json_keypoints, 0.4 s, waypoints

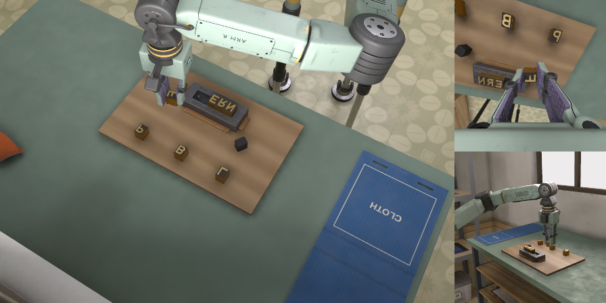R 612 -356 97, 0 0 -100, -10 -100 0, 23. Camera 1175 -147 926, -48 -8 -88, -18 98 1
{"arm": {"points": [611.5, -355.3, 216.7, 614.0, -334.0, 96.6, 609.8, -377.2, 96.7]}}

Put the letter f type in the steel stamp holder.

{"arm": {"points": [597.6, -333.4, 217.5, 590.2, -315.0, 97.6, 603.5, -351.2, 97.5]}}
